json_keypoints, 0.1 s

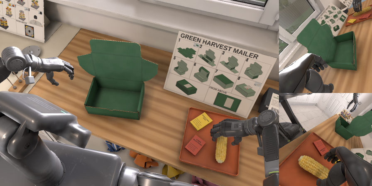R 357 -474 822, 0 0 -100, 9 100 0, 62, tips 15 8 125, 21 85 126, 4 85 125, -12 86 122, -28 88 110. L 443 238 952, 6 -6 -100, -65 75 -9, 50, tips 15 -14 124, 21 -80 126, 4 -79 125, -13 -80 121, -28 -82 110. Base. Camera -73 -234 1728, 55 14 -83, 21 -98 -3
{"right": {"points": [357.2, -474.1, 942.2, 353.5, -514.5, 822.1, 361.1, -433.1, 822.3], "thumb": [15.1, 8.4, 124.5], "index": [20.9, 85.0, 125.5], "middle": [4.2, 85.2, 125.0], "ring": [-12.3, 85.9, 121.5], "little": [-28.0, 87.6, 109.6]}, "left": {"points": [435.3, 245.6, 1071.4, 419.7, 264.2, 948.7, 465.6, 211.5, 955.0], "thumb": [14.8, -14.2, 124.4], "index": [20.9, -79.5, 125.5], "middle": [4.1, -79.3, 125.5], "ring": [-12.5, -79.8, 121.4], "little": [-27.8, -82.2, 109.7]}, "base": [0.0, 0.0, 0.000]}

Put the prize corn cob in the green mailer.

{"right": {"points": [356.8, -473.5, 920.1, 353.4, -513.8, 800.0, 360.5, -432.6, 800.2], "thumb": [15.3, 9.2, 124.4], "index": [20.8, 84.3, 125.5], "middle": [4.2, 84.6, 124.9], "ring": [-12.3, 85.4, 121.5], "little": [-27.2, 88.2, 109.1]}, "left": {"points": [435.6, 245.4, 1071.3, 419.9, 264.1, 948.7, 465.9, 211.3, 954.9], "thumb": [14.7, -14.3, 124.4], "middle": [4.1, -79.5, 125.5], "little": [-28.2, -82.0, 109.5]}, "base": [0.1, 0.1, 0.000]}
